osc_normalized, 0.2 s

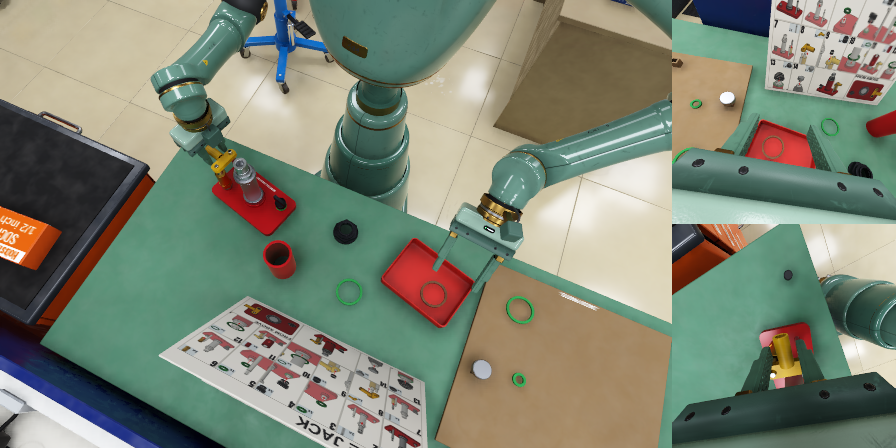R 440 -167 116, 0 0 -100, -100 5 0, 34. L 391 406 179, 74 7 -67, 9 -100 0, 67. Base. Camera 660 321 853, -30 -21 -93, -58 81 1

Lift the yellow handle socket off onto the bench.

[-0.001, -0.002, -0.001, 0.000, 0.000, 0.000, 0.51, 0.000, 0.000, 0.000, 0.000, 0.000, 0.000, -0.22, 0.000, 0.000, 0.000]
